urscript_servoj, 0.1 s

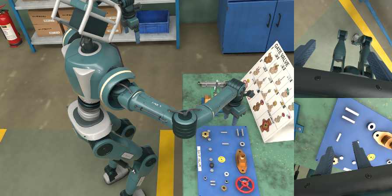R joints 102 75 -108 89 -87 84 11, 442 -474 114, 0 0 -100, 3 -100 0, 40. L joints 111 48 -79 126 -63 102 -98, 314 161 287, 0 0 -100, 0 -100 0, 110. Torso joints 372. Base. Camera -250 -1054 1196, 31 62 -72, 84 -53 -9
servoj([1.7876, 1.3101, -1.8932, 1.5545, -1.5124, 1.4589, 0.2007]) # right
rq_move(162) # right
servoj([1.9301, 0.8389, -1.3776, 2.1967, -1.0973, 1.7888, -1.7056]) # left
rq_move(0) # left
set_torso([0.372])
set_base([0.000, 0.000, 0.0000])

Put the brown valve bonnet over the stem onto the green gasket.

servoj([1.7782, 1.3683, -1.8839, 1.5091, -1.5213, 1.4628, 0.2560]) # right
set_base([0.000, 0.000, -0.0002])
